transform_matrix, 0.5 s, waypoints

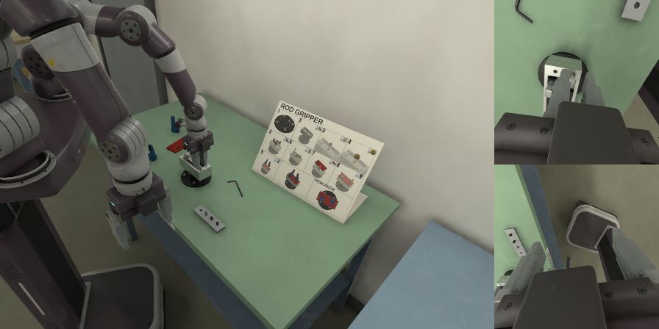R 308 -339 1086, 0 0 -100, -84 -54 0, 94. L 462 73 920, 1 0 -100, -86 -50 -1, 20. Base. Camera 401 -805 1602, 20 76 -62, 97 -23 3
right matrix: 0.542 -0.841 -0.003 0.308 -0.841 -0.542 0.002 -0.339 -0.003 0.002 -1.000 1.086; gripper: 0.094
left matrix: 0.504 -0.864 0.007 0.462 -0.864 -0.504 0.000 0.073 0.003 -0.006 -1.000 0.920; gripper: 0.020
base: 0.000 0.000 0.000

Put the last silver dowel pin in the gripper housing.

right matrix: 0.542 -0.840 -0.002 0.308 -0.840 -0.542 0.002 -0.339 -0.003 0.001 -1.000 1.085
left matrix: 0.497 -0.868 -0.001 0.457 -0.868 -0.497 -0.001 -0.063 0.001 0.002 -1.000 0.888
